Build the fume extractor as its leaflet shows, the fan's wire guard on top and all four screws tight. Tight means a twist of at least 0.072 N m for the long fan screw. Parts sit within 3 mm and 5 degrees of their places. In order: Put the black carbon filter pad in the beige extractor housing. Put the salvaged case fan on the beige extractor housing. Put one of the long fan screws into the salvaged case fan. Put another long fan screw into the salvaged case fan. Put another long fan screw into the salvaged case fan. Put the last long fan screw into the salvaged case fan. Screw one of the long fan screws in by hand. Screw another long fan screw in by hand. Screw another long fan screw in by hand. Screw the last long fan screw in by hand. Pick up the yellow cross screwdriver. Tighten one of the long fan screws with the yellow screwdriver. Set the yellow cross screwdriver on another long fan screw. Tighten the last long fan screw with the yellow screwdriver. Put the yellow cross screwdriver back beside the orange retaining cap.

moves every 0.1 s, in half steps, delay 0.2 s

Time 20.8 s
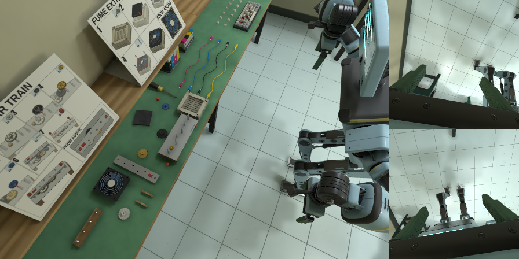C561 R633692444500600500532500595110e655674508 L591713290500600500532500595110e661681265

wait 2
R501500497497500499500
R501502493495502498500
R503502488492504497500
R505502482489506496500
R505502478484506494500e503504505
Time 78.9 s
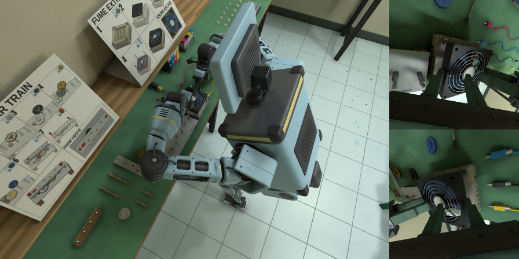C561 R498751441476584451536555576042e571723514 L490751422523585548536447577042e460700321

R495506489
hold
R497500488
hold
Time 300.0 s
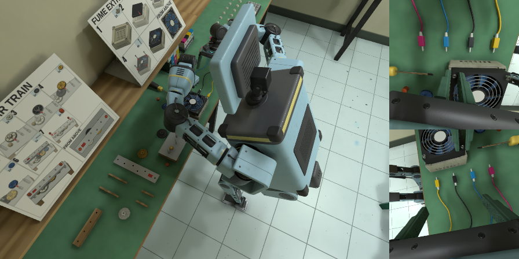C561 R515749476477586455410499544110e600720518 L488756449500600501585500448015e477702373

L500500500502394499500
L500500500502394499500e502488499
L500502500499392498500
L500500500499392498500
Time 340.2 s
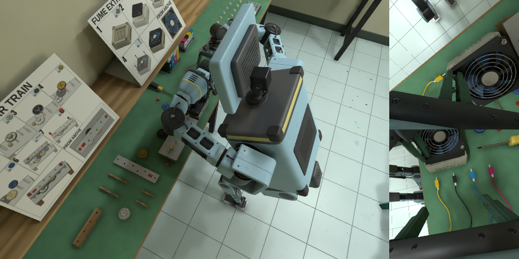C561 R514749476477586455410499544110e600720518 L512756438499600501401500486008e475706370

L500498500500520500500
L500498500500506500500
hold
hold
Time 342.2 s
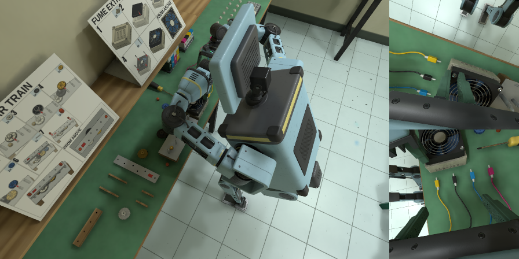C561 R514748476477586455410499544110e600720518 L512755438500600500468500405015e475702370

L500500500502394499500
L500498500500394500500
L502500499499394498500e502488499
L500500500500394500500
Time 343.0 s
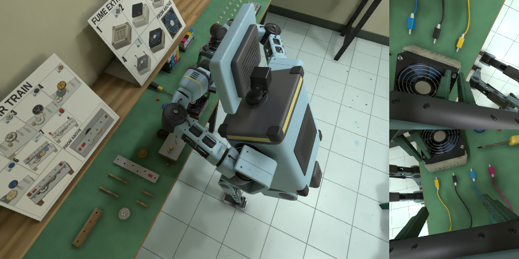C561 R515749476477586455410499544110e600720518 L512756438500600500598500478015e476697370

L502500499501394497500
L500500500499394498500e505478497
L500500500500394500500
L500500500500394500500
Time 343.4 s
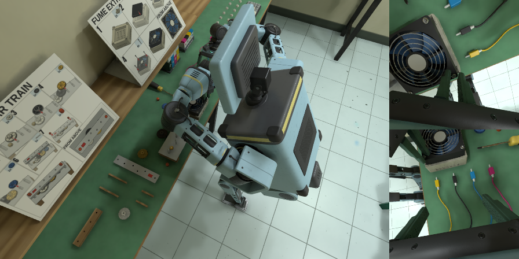C561 R515749476477586455410499544110e600720518 L512756438500600500585500553015e477694369

L500500500500394500500e506482499
L500500500502392499500
L500500500502392499500e508476498
L500500500500394500500
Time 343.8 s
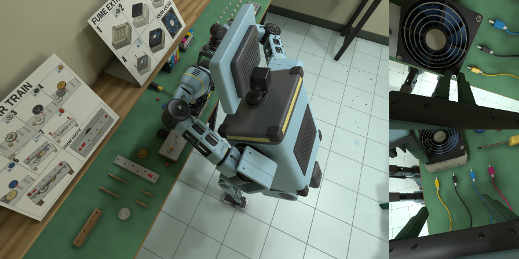C561 R515749476477586455410499544110e600720518 L512756438500600500531500595015e478690369

L500498500500406500500e512476501
L500500500500426500500
L499500498500454500500
L500500500502480499500
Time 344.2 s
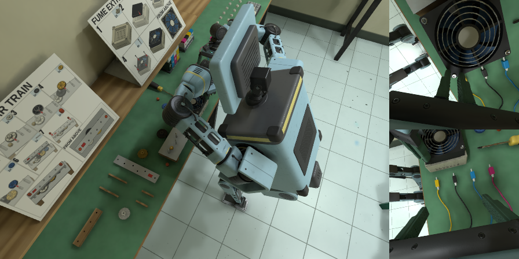C561 R515749476477586455410499544110e600720518 L512756438499600500451499587015e480685369

hold
L500500500500500500500
L500500500
hold
L500502500
hold
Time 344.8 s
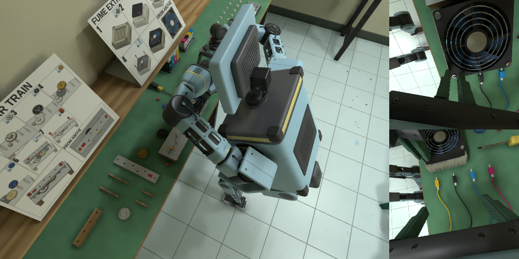C561 R515749476477586455410499544110e600720518 L512756438500600501439499579015e481684369

hold
hold
L500500500500500500497
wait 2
L500500500500500500497
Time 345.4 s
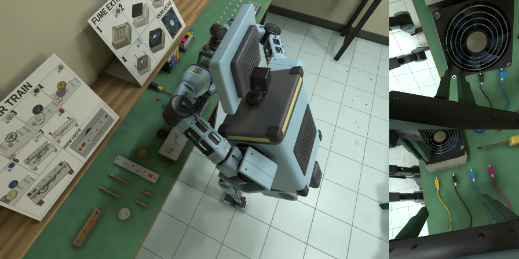C561 R515749476477586455410499544110e600720518 L512756438500600501439499579014e481684369

hold
L500500500500500500497
hold
hold
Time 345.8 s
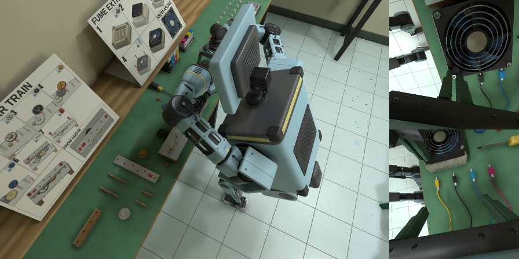C561 R515749476477586455410499544110e600720518 L512756438500600501439499579009e481684369

L500500500500512500500
L500500500500532500500
L500500500500560500500e495508498
L500500500500586500500
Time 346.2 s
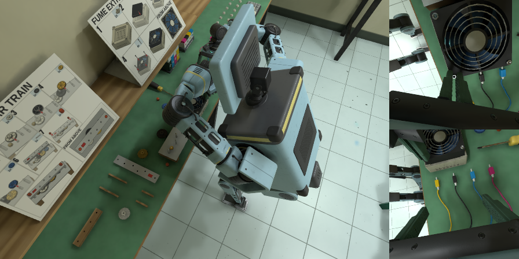C561 R515749476477586455410499544110e600720518 L512756438500600501444499583008e481684369

L500500500500600500500
L500500500498604501500e493524504
L500500500498606501500
L500500500500606500500e493518499
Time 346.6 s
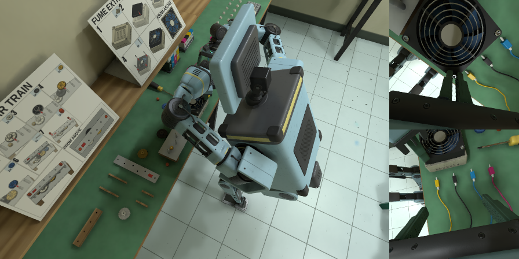C561 R515749476477586455410499544110e600720518 L512756438500600501495499600008e479688369

L500500500500608500500
L500500500500608500500
L500500500500606500500e493520499
L500500500500606500500
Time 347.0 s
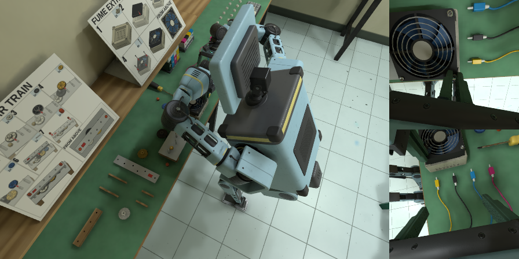C561 R515749476477586455410499544110e600720518 L512756438500600500575500567008e477692369

L500500500500606500500e496514500
L500500500500606500500
L500500500500606500500
Re498500501 L500500500498606501500e498512501
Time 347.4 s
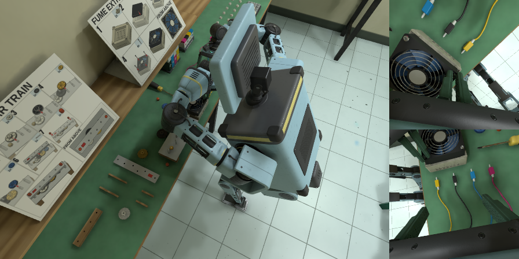C561 R515749476477586455410499544110e600720518 L512756438500600500600500495008e476697369

L500500500501606502500
L500500500501608502500
L500500500500608500500e498510501
L500500500500606500500
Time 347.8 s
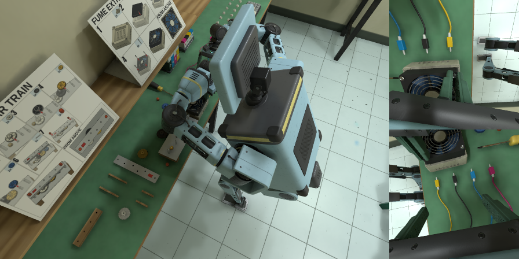C561 R515749476477586455410499544110e600720518 L512756438500600501567501425008e476700369

L500500500500606500500
L500500500500606500500e498510501
L500500500501606502500
L500500500501606502500e502504504
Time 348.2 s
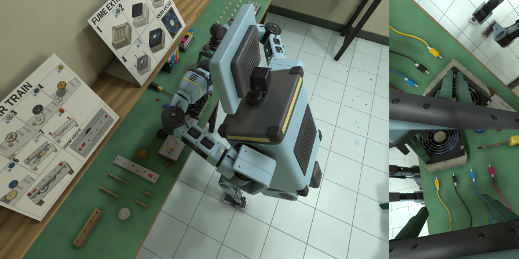C561 R515749476477586455410499544110e600719518 L512756438500600500494500400008e475703370

L500500500500608500500
L500500500500606500500
L500500500500606500500
L500500500501608502500e502502504
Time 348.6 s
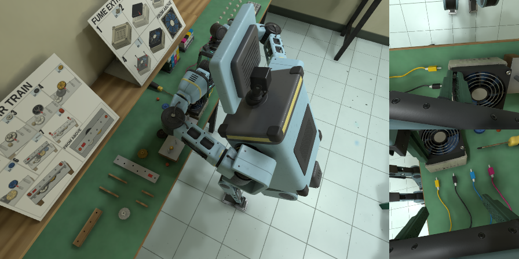C561 R515749476477586455410499544110e600719518 L512756438500600501425501434008e475704370

L500500500501596502500
L500500500500574500500
L500500500500546500500
L500500500500520500500
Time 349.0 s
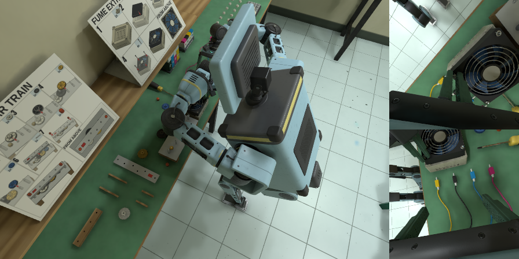C561 R515749476477586455410499544110e600719518 L512756438500600501400500501008e475706370

hold
hold
L500500500500500500507
hold
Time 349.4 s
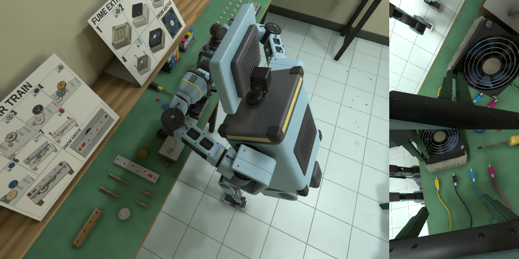C561 R515749476477586455410499544110e600719518 L512756438500600501401500515008e475707370

hold
hold
L500500500500496500500
L500500500500478500500
L500500500500454500500
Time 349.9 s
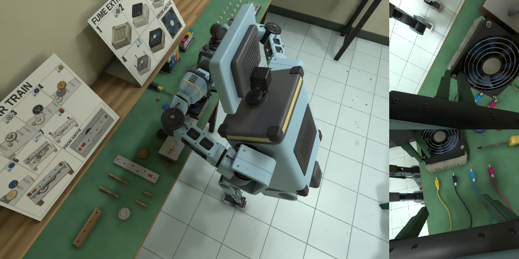C561 R515749476477586455410499544110e600719518 L512756438500600501401500515015e475707370

L500500500500426500500e500492500
L500500500500406500500
L500500500500396500500e503488501
Re502498499 L500500500500394500500
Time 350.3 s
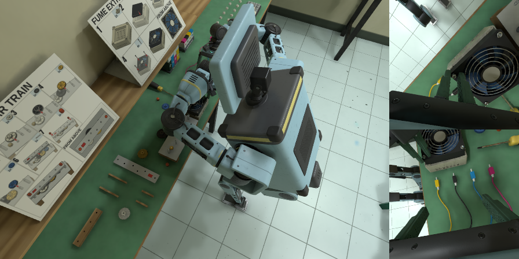C561 R515749476477586455410499544110e600720518 L512756438500600501400500491015e475706370

L500502500500394500500
L500502500499394498500e498494496
L500500500502392499500
L500500500500392500500e501486497
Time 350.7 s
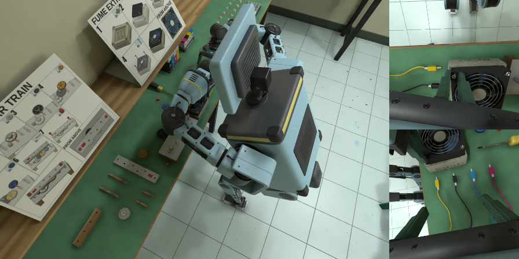C561 R515749476477586455410499544110e600720518 L512756438499600500441500419015e475704370

L500500500500394500500
L500500500500394500500
L500502500500394500500e500490500
L500500500500394500500
